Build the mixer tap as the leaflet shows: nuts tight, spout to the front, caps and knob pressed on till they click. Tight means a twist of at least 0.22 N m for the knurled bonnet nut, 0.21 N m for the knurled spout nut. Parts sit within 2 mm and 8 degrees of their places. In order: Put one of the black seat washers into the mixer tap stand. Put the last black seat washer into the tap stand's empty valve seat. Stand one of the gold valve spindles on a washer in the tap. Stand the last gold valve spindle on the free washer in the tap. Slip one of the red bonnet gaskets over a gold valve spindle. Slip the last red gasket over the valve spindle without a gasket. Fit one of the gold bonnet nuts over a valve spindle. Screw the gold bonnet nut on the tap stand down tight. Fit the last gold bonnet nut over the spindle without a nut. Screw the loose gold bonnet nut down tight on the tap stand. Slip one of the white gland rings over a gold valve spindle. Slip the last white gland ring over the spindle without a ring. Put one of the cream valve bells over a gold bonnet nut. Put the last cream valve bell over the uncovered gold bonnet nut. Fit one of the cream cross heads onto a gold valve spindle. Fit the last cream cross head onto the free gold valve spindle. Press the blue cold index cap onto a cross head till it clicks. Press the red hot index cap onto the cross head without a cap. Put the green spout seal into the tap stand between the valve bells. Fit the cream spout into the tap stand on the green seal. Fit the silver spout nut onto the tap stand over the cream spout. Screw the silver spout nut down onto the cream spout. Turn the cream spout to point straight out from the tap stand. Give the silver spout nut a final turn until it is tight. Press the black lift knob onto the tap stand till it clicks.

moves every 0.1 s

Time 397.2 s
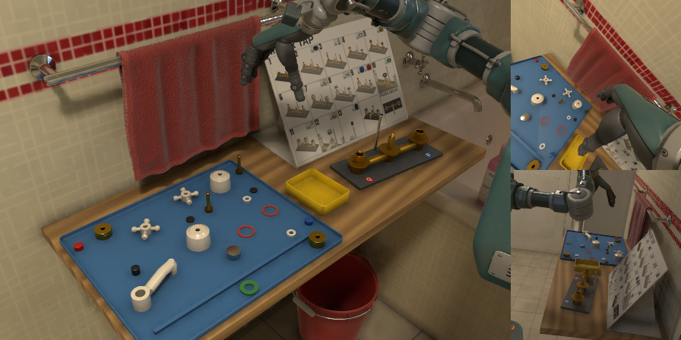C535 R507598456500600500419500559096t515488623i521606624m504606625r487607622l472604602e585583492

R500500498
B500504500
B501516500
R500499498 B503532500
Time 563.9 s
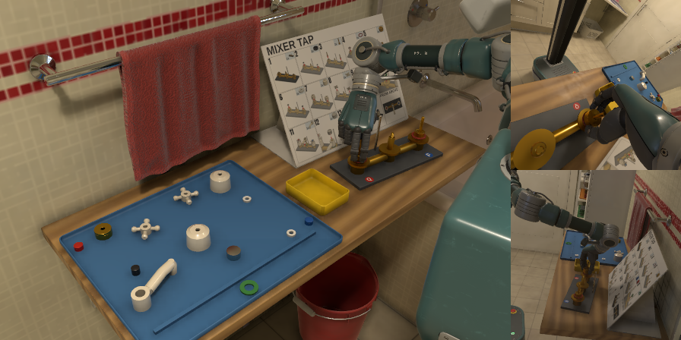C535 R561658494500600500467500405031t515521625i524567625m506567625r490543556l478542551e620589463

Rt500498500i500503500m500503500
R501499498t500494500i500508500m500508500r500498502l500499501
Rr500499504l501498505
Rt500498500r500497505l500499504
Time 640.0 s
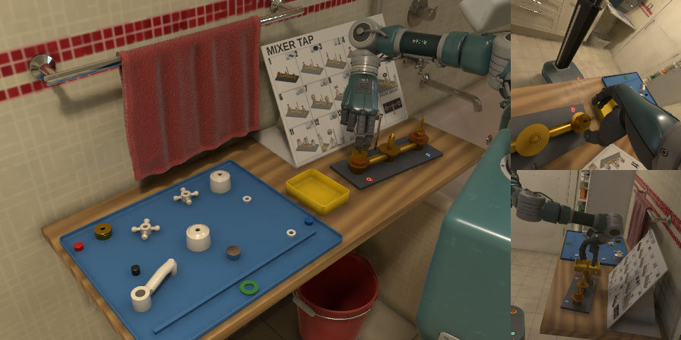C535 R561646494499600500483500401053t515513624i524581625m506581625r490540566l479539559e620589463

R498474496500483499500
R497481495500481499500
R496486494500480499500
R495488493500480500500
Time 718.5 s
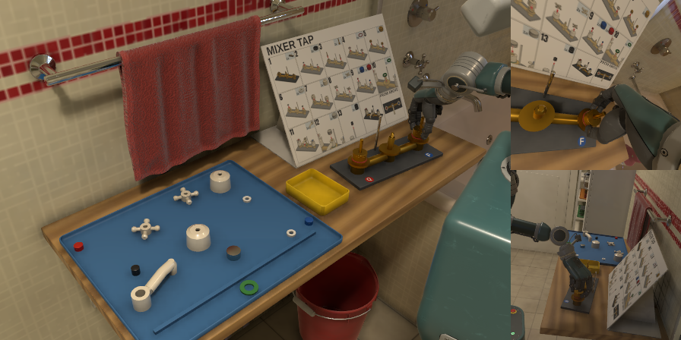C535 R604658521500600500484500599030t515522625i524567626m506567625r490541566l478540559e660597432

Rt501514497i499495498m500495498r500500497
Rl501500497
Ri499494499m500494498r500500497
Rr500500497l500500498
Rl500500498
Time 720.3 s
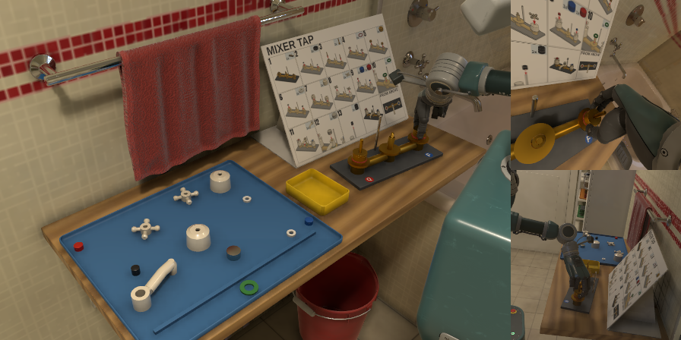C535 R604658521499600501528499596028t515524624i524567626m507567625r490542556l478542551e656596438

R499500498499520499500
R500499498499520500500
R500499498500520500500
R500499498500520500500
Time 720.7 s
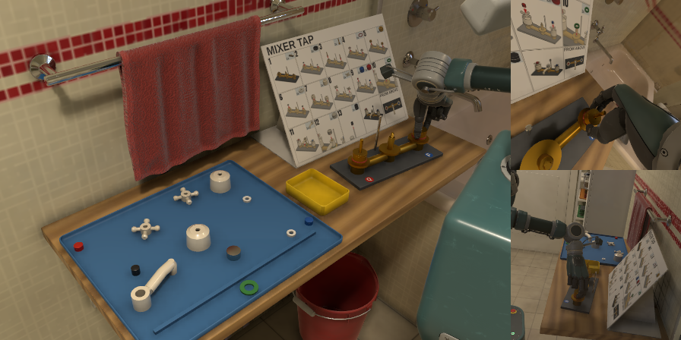C535 R604658521500600500554500584028t515524624i524567626m507567625r490542556l478542551e651594443

R500499498500520500500
R500499499500520500500
R500499499500520500500
R500499499499519500500
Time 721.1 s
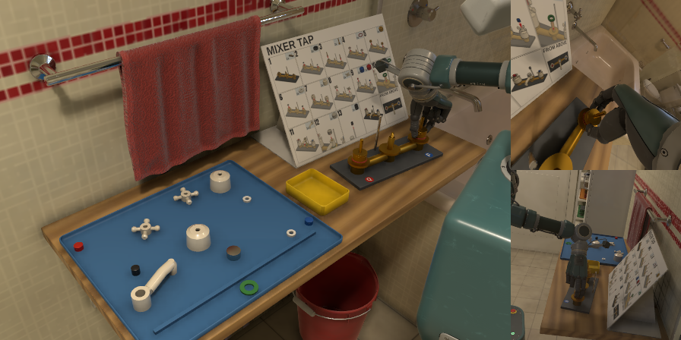C535 R604658521500600501576500565028t515524624i524567626m507567625r490542556l478542551e646592448

R500499498499519500500
R500499498500520500500
R500499498500520500500
R500499499500520500500
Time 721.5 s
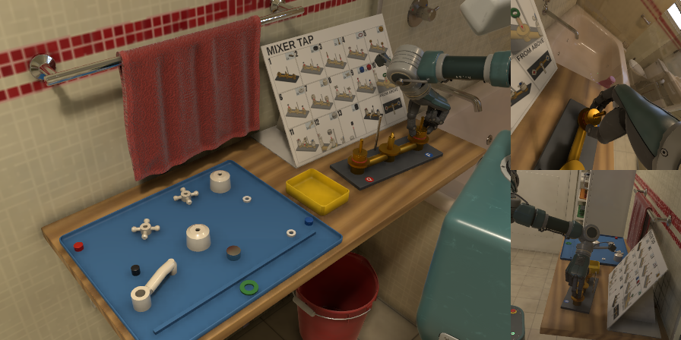C535 R604658521500600500591500542028t515524624i524567626m507567625r490542556l478542551e640590453

R500499499500520500500
R500499498500520500500
R500499498500520500500
R500499498500520500500
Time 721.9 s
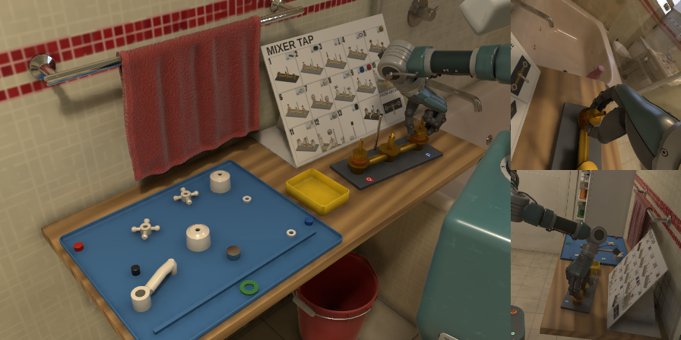C535 R604658521500600500599500515028t515524624i524567626m507567625r490542556l478542551e633589457

R500499498500520500500
R500499498500519500500
R500499499500519500500
R500499499500520500500
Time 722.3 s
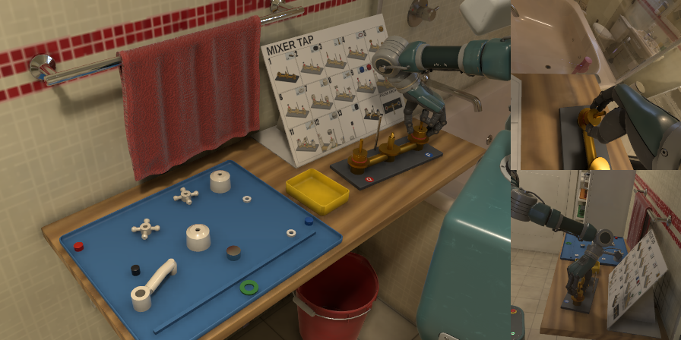C535 R604658521500600500599500488028t515524624i524567626m507567625r490542556l478542551e627588460

R500499499500520500500t502511498i499493498r500501499l500500499
R500498498500520501500
R500498498500520501500
R500499498500520500500t502508499i500496499m499495499
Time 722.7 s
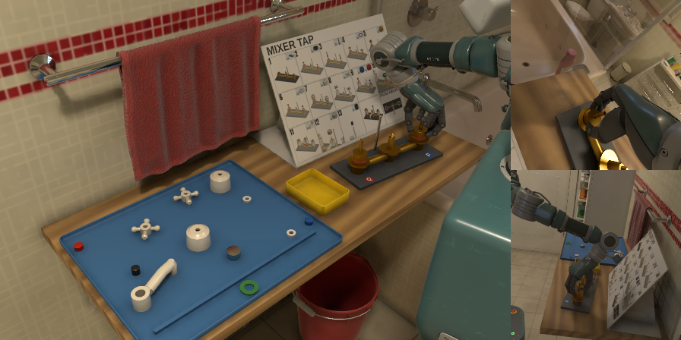C535 R604658521500600500592500460028t515523624i524567625m507567625r490543555l478542550e622588462

R499499498500520500500t502508499r499500500
R499498498500520500500l500500501
R500498498500519500500r500500501
R500499498500519500500
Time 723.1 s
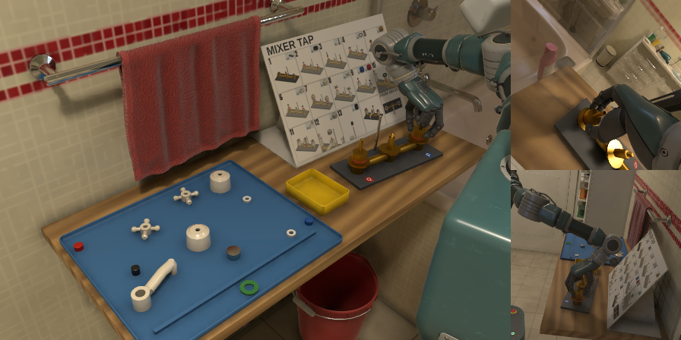C535 R604658521500600500577500436029t516524625i524567626m506567626r490543556l478542551e616589464

R500499498501520500500t501509498i499494498m500495498
R500499498501520500500
R500499498500519500500r500501499e483499504
R500499498500518500500t501508499i499495499
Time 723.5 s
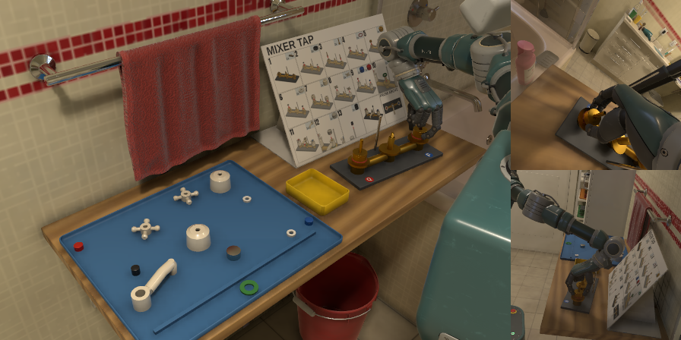C535 R604658521500600500557500418028t516523624i524567625m506567625r490543556l478542551e612590465

R500498498500516500500
R500499498500512500500l501500500
R500499498500508500500t502509498i499494498m500494498
Rt502508498m500495498
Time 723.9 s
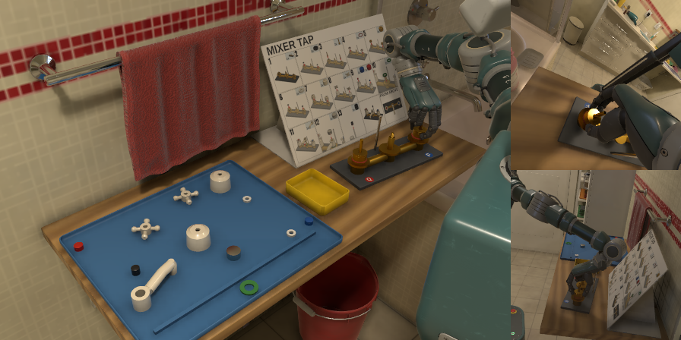C535 R604658521500600500541500409028t515524625i524567625m506568625r490543556l478542551e608590466

Rt502508498m500494498
Rt501509498m500493498
Rt501511498i499493499
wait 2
R500499497
hold
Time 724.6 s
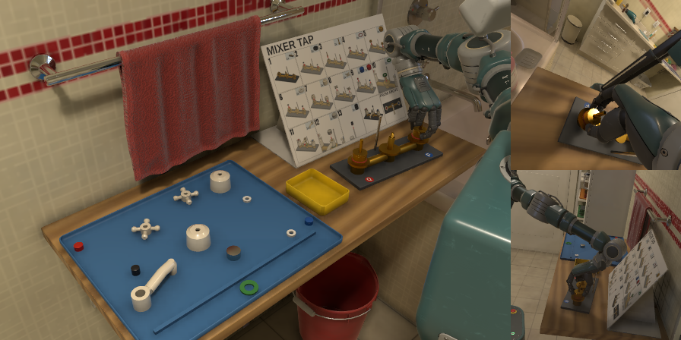C535 R604658521500600500540500408028t516524624i524567626m506568625r490543556l478542551e608591466

Rt501509498
Rt500505499i499496499m500496499
Rt500501500i500499500m500499500
Rt500499500i500501500m500501500
Rt500499500i500502500m500502500
Rt500498500i500502500m500502500
Rt500498500i500503500m500503500
Rt500494500i500507500m500507500r500498502l500499501
Rt500496500r500499504l501497503
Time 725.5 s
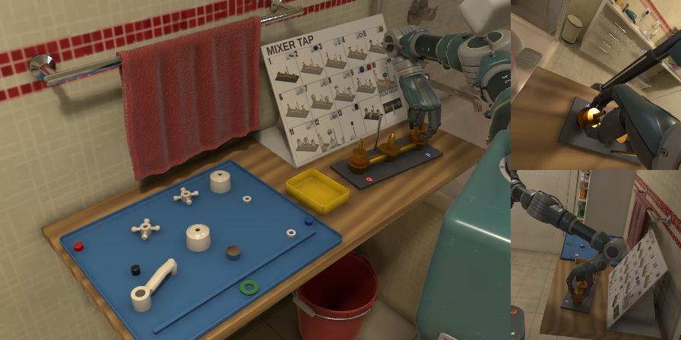C535 R604658521500600500540500409037t516520625i524572626m506572626r490543556l478541551e608591466

Rr500498507l500498505
Ri499501500l500499503
Rr500500504l500500502
Rr500500502l501500502
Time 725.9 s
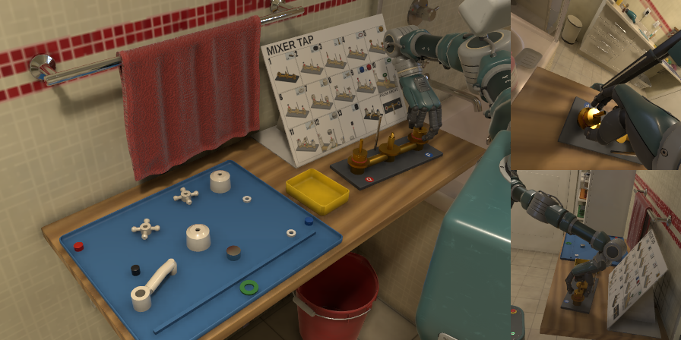C535 R604658521500600500540500409044t515517625i524576626m506577626r490541563l478539556e608591466

R500499498500498500500r500500502
R500499498500495500500l500500502
R500499497500490500500r500499502l500500502
R501499497501486500500
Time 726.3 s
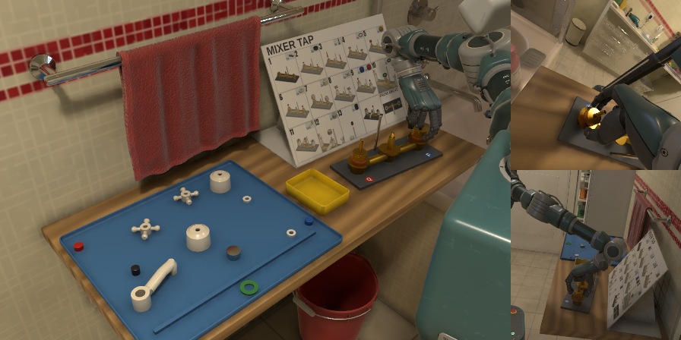C535 R604658521500600500547500412044t515517625i523576626m506577626r490541565l479539558e609590466

R500498497500481500500
R500498497500476500500l500500501
R499499498500471500500
R501499498500467500500
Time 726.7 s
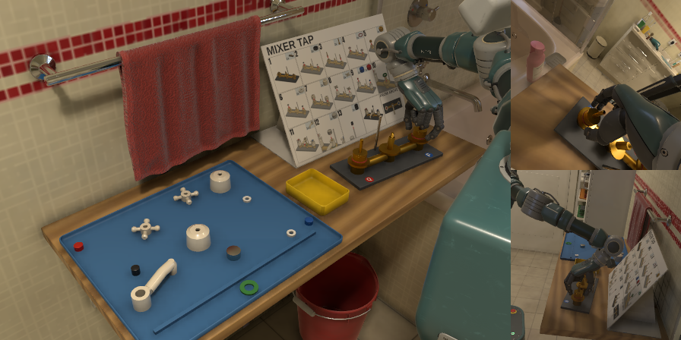C535 R604658521500600500573500431044t515517625i523576626m506577626r490540566l479539560e615588464

R501499498500464500500
R500499498500463500500
R500499498500463500500
R500499498500463500500
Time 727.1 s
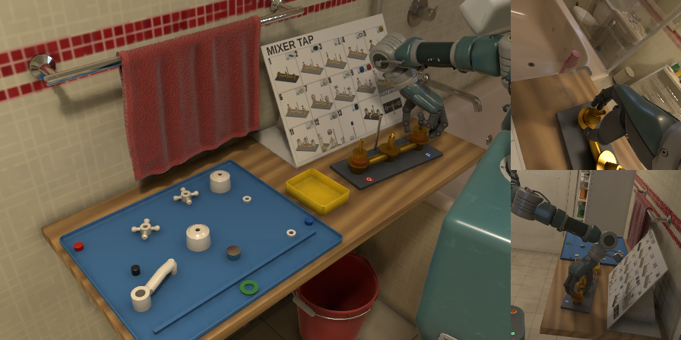C535 R604658520500600500597500476044t515517625i523576626m506577626r490540566l479539560e624587461

R500499498501463500500
R500499498501464500500
R500499499500464500500
R500499499500463500500
